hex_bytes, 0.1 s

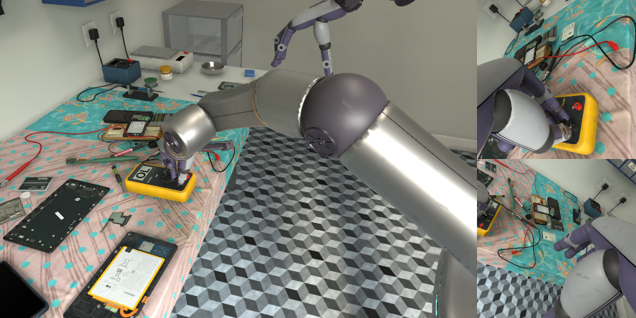R 152 268 730, 0 100 0, -86 0 50, 106, tips 16 -12 136, 28 115 137, 5 116 138, -18 116 134. L -130 512 621, -11 99 6, 36 9 -93, 2, tips 18 -41 137, 23 -60 139, 5 -58 137, -11 -28 70. Camera 579, 2 59 81, 100 -3 0

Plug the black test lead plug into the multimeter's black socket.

80080080080080080000080080080080080080080080080080080080080180180D800800800FFF800800800800800800800800800800800800
